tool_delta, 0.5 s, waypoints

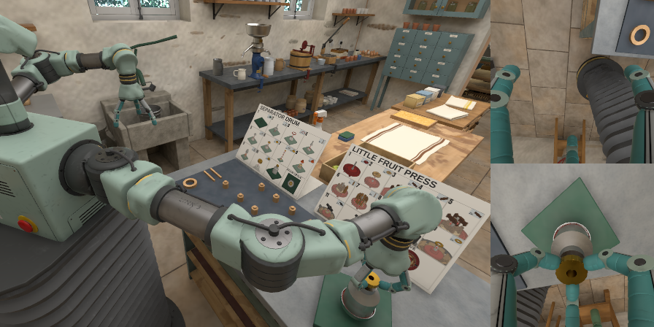R 319 546 336, 1 100 0, -6 0 -100, 32, tips 0 -25 132, 20 12 132, -21 12 131. L -432 424 950, 0 100 0, 96 0 -28, 142, tips 0 82 147, 71 -41 147, -71 -41 147. Base. Camera 1550, 2 55 83, 100 -4 0

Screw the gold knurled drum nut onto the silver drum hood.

R501500501499500615486t500506498i491496495m510495495 L500500500500500500500 B500500500
